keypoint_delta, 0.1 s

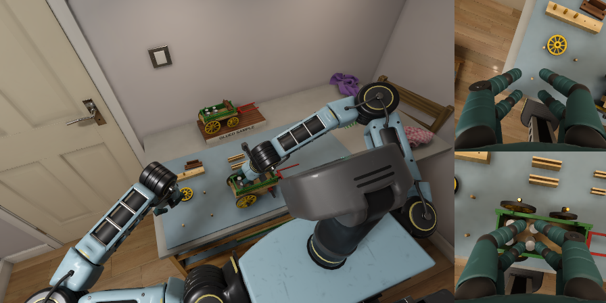R 25 693 507, -20 91 37, 87 -1 49, 9, tips 19 -13 131, 19 13 131, -19 13 132, -19 -14 131. L -251 644 379, -21 94 27, 78 0 63, 23, tips 19 20 131, 19 -20 131, -19 -20 131, -19 20 131. Base. Camera 1629, -6 74 67, 100 8 0

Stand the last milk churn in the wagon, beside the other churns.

R500500500497500498505500503t500499500i500500500m500492497r500509497 L500500500504500503497500497t500500501i500500500m500500500r500500500 B500500500
